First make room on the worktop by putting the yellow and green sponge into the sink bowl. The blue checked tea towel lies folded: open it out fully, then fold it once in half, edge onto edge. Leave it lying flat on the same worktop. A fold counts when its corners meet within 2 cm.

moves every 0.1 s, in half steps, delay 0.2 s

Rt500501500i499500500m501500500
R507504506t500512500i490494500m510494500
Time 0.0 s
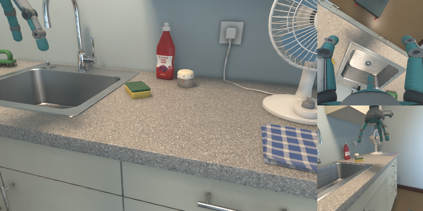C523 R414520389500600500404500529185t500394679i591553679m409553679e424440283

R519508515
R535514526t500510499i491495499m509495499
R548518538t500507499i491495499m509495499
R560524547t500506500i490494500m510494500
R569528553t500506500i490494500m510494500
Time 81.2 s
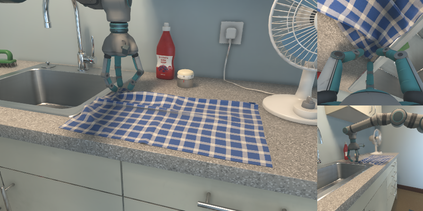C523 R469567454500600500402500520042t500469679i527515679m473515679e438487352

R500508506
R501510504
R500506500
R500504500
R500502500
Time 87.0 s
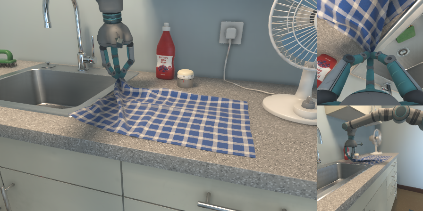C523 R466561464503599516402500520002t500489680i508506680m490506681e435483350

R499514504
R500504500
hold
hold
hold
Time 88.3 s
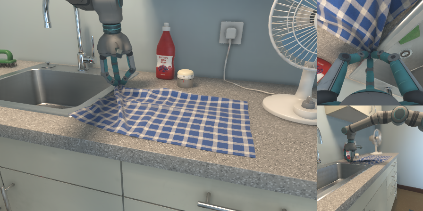C523 R465566465503599517402500520014t500483679i514508679m486508679e435484350

R523450469496496501500t500496500i504503500m496502500
R542462449491492502500t500489500i511506500m490506500
R559478435487488501500t500496500i505503500m495503500
R566488429485486502500t500489500i511506500m490506500
R568490429485484502500t500495500i504503500m496503500
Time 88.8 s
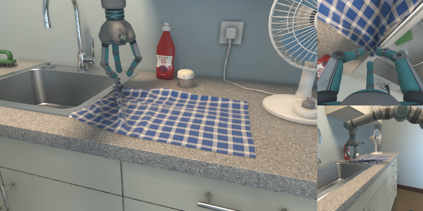C523 R472555456502599512401500515045t500467679i528516679m472516679e439476345

R574494431485486502500t500489500i510506500m490506500
R575496435487486501500t500495500i504502500m495503500
R578500438492486500500t500490500i509505500m491505500
R582502441496486499500t500496500i504502500m496502500
R585506444498486499500t500491500i509505500m491505500
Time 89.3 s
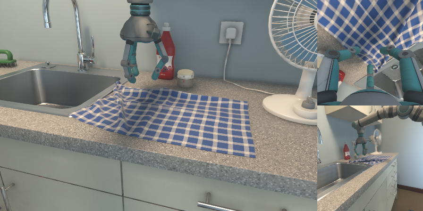C523 R492553436500600501400499501070t500455679i538522679m461523679e447471339

R584510448498488499500t500496500i505503500m496502500
R586512450499488498500t500490500i509505500m491505500
R586512450501486498500t500495500i504502500m496502500
R584510450500488500500t500491500i508504500m492505500
R579508453500488500500t500495500i504503500m495503500
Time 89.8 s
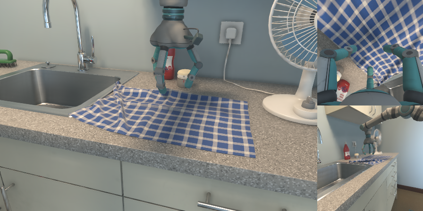C523 R516555421500600500401500488093t500443679i549528679m451528679e457470333

R568508460501490498500t500493500i507504500m493504500
R556506467499492498500
R539506477498494499500t500496500i504502500m496502500
R524502486500496500500
R513500491
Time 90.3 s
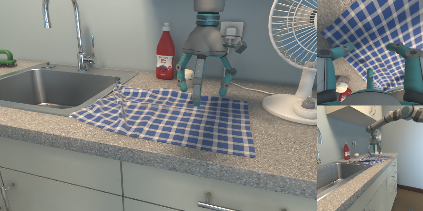C523 R535558410500600500402499478112t500434679i557533679m443533679e465472331

hold
R500500500
hold
R500504500
R500516500
R500530500
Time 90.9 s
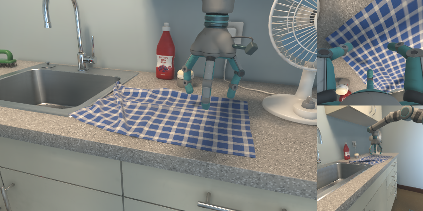C523 R537558409500600500403500477114t500433679i558533679m442533679e465472331

R500536500
R500534500
R500530500
R499524498
R501512490
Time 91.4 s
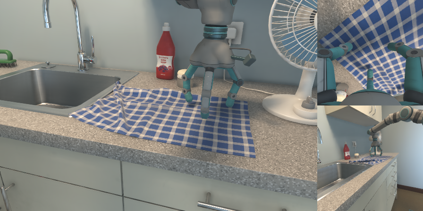C523 R537566409499600500403499477114t500433679i558533679m442533679e466475332

R505504481
R507504473
R508504471i501501500
R508504471i502501500
R506504469
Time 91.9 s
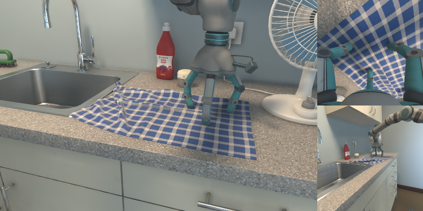C523 R538568404499600500403499477114t500433679i557533679m441534679e466472329

R506504469m501500500
R508504469i502500500
R508502469
R506502470i503500501
R505502472
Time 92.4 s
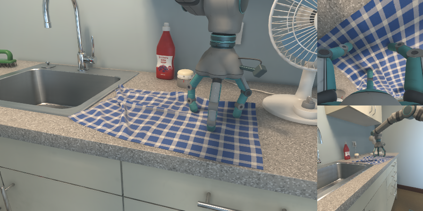C523 R540568396499600500403499477115t500433679i558534679m441534679e466469325

R507504475
R504504485i502500500
hold
hold
R501486498
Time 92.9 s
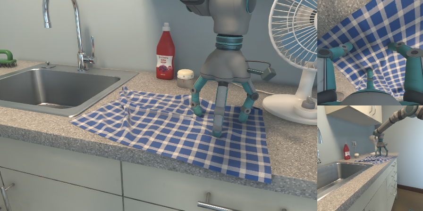C523 R542568391499600500403499477115t500433679i559534679m442534679e466467322

R502470501501500498500
R512460509505502497500i499500500
R522464518507504496500t500506500i495498500m505497500
R530476527512506495500t500512500i489495500m510494500
R535488530514506495500t500512500i490494500m510494500
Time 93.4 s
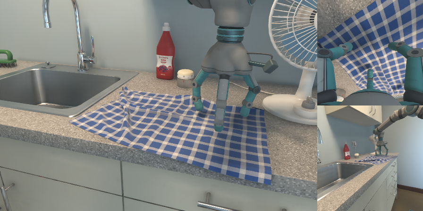C523 R544562392501600502402501478115t500433679i560534679m442534679e466465321

R539492531514508495500t500512500i490494500m510494500
R541492532514508493500t500512500i490494500m511494500
R539494531514508493500t500513500i489494500m511494500
R539494533514508493500t500513500i489494500m511494500
R539494533517506492500t500513500i489494500m511494500
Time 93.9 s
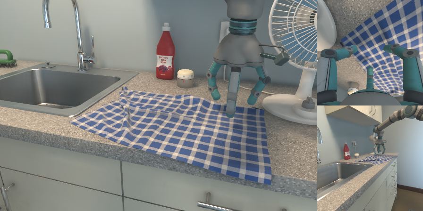C523 R554559401506599514401508486079t500453679i544525679m458525679e470469323

R539494531516506494500t500506500i489494500m511494500
R539492531514508493500t500506500i491495500m505497500
R539494531514508493500i495497500m504497500
R537494531514508493500t500503499i498498499m503498499
R537496531514508493500t500501500i499499500m502499500
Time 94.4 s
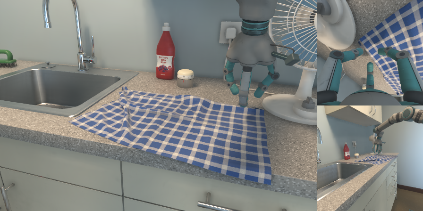C523 R565557411513596526401515494047t500467679i529517679m471517679e474474326

R530496527512506495500
R522496518509504496500i499500500
R512494509
hold
hold
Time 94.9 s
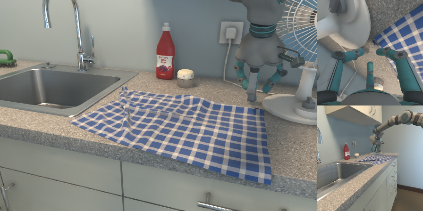C523 R574556418520591535402520502043t500469679i527516679m473516679e476478327

hold
R485498496499498502500
R471502492499500502500
R474504497501508504500
R484508500504516509500
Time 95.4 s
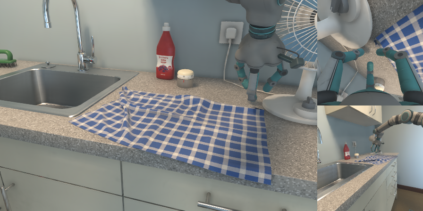C523 R571556417520591536402521502042t500469679i527516679m473516679e474474326

R491502502508524510500
R496500501510530511500
R498500501510530511500
R499500502509530513500
R499500502509532513500
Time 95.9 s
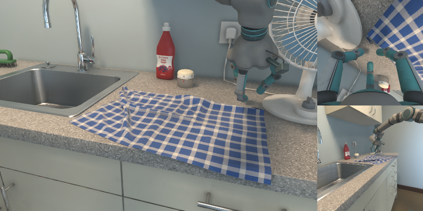C523 R568557418521590538404512524042t500469679i527516679m473516679e472472325

R499500502510532511500
R499500502510530511500
R499500502510530511500
R501498504510532511500
R501498504510532511500
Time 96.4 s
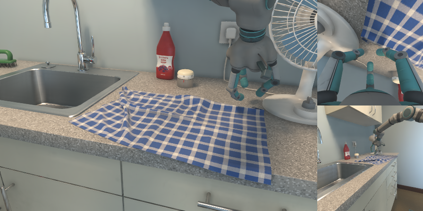C523 R568557418522589539415498552042t500469679i527516679m473516679e472472324

R499500502510530511500
R499500502510530511500
R501500504510532511500
R501500504510532511500
R501500504510530511500
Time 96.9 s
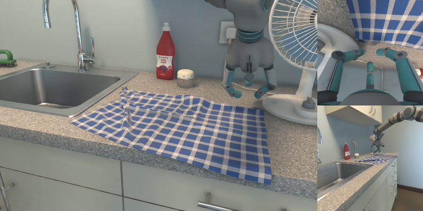C523 R568557419525588540436484575042t500469679i527516679m473516679e471471324

R501500502510530511500
R499500502510530511500
R499500502510530511500
R501500502508528508500
R501502502506524508500
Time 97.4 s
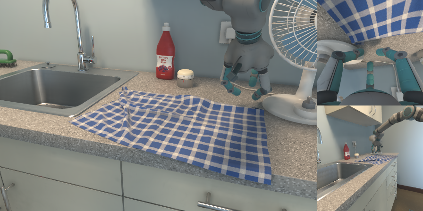C523 R569557420528587541463471588042t500469679i527516679m473516679e470471324

R503506505505516505500
R507510506503508503500
R509516504502504501500
R512518501
R508514500
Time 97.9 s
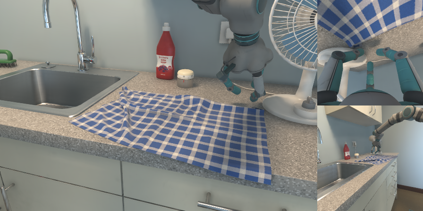C523 R570559422530587540480465591042t500469679i527516679m473516679e471472325

R504502501500500500500
hold
hold
R502508501
R504514501
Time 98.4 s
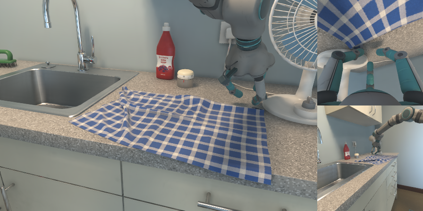C523 R571561422530587540480465591042t500469679i527516679m473516679e471474326

R504516501
R502512501
R502512501
R501510502
R506506508
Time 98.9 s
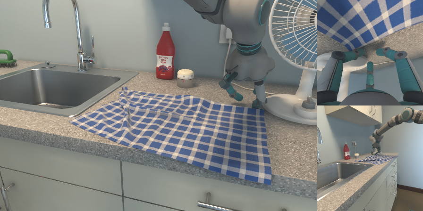C523 R572565422530587540480465591042t500469679i527516679m473516679e472475327

R509504513t500499500
R510502515
R511502520
R508502523
R506502524t500498500
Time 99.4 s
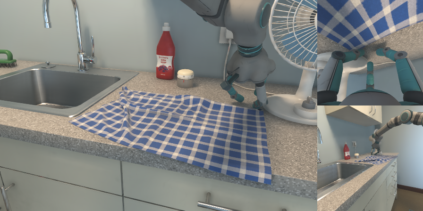C523 R574566425530587540480465591042t500470679i527516679m473516679e475480330

R506502524
R506502524
R504502524
R503502521t500499501
R503502513
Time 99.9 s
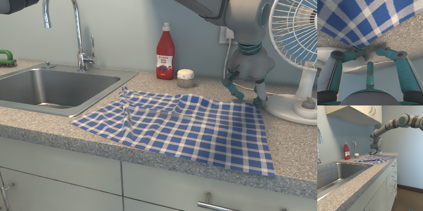C523 R576566432530587540480465592042t500469678i527516679m473516679e476486334

hold
R499502502
Rt500498502
hold
R500502506
R501504511
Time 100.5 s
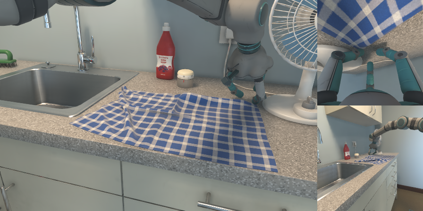C523 R577566434530587540480465592042t500470679i527516679m473516679e477488335

R501504513
R499502510t500498500
R493492504
R486478496
R475468491
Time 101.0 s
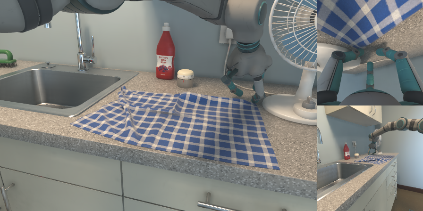C523 R576565436530587540480465592043t500468679i527516679m473516679e477489336

R461464490t500501500
R441466488t500502499
R428466489498496501500
R426474497491484502500
R431484502485476500500
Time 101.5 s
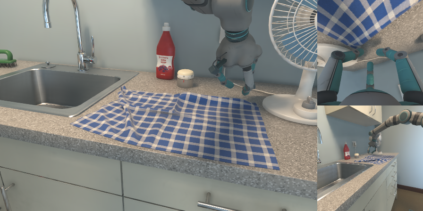C523 R563556433529587540479465591042t500469679i527516679m473516679e468475331

R430492508481472501500
R429494510481470503500
R429494510482470504500
R431494509483470502500
R429494510483470502500
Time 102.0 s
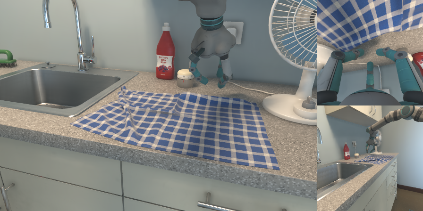C523 R543554435519593533455479587042t500469679i527516679m473516679e461471331

R429496512483470502500
R430496513483470502500
R430496513482470504500
R430498513482472504500
R430500515483472502500
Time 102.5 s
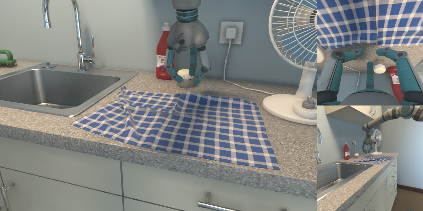C523 R523552438510597521432491573042t500469679i527516679m473516679e456471335

R425500517485470500500
R418502520487468501500
R413502523489468503500
R411504524491468504500
R410506526493468502500
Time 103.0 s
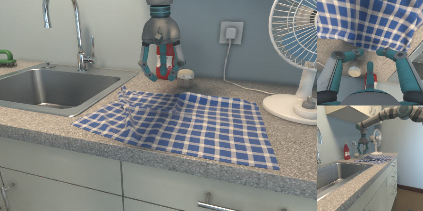C523 R501553442505599510414499550042t500469679i527516679m473516679e449473340

R412508526493470502500
R425506524493474502500
R439504519495478503500
R455502513498484501500
R471502509498490501500
